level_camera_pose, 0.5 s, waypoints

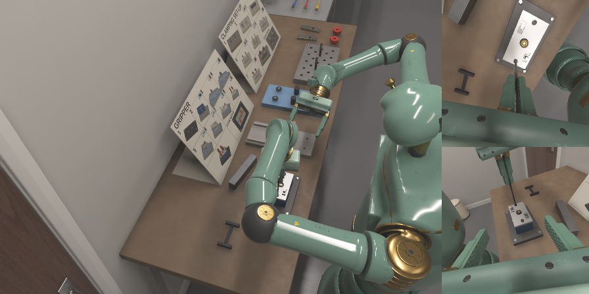R 203 1042 952, -46 37 -81, -87 -1 49, 90. L 103 1055 761, -1 100 0, 99 1 -15, 4. Base. Camera 1219, -5 76 65, 100 7 0
R551760488454537419413499549090 L526764440499600500599501485004 B500500500

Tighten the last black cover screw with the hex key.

L527761443499600500598501518000
